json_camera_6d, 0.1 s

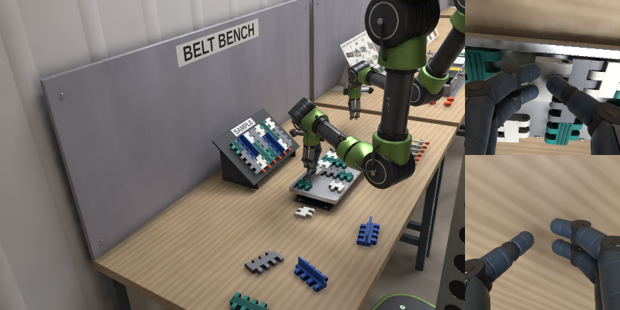R 551 -183 1944, 9 89 45, 2 45 -89, 16, tips 0 -17 145, 12 16 146, -12 16 146. L 285 35 1505, 8 89 45, 58 -41 71, 6, tips 0 12 146, 12 -11 147, -12 -10 147. Base. Camera 1641, -8 -89 -45
{"right": {"position": [0.551, -0.183, 1.944], "rotation": [0.996, -0.084, -0.024, 0.016, 0.450, -0.893], "gripper": 0.016, "thumb": [0.000, -0.017, 0.145], "index": [0.012, 0.016, 0.146], "middle": [-0.012, 0.016, 0.146]}, "left": {"position": [0.285, 0.035, 1.505], "rotation": [-0.813, -0.200, 0.547, 0.577, -0.409, 0.707], "gripper": 0.006, "thumb": [0.000, 0.012, 0.146], "index": [0.012, -0.011, 0.147], "middle": [-0.012, -0.010, 0.147]}, "base": [0.000, 0.000, 0.000]}

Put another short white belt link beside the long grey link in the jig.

{"right": {"position": [0.551, -0.183, 1.944], "rotation": [0.996, -0.084, -0.025, 0.016, 0.450, -0.893], "gripper": 0.016, "thumb": [0.000, -0.018, 0.145], "index": [0.012, 0.016, 0.146], "middle": [-0.012, 0.016, 0.146]}, "left": {"position": [0.286, 0.043, 1.510], "rotation": [-0.809, -0.202, 0.552, 0.582, -0.407, 0.704], "gripper": 0.000, "thumb": [0.000, -0.004, 0.138], "index": [0.012, 0.003, 0.141], "middle": [-0.012, 0.004, 0.141]}, "base": [0.000, 0.000, 0.000]}
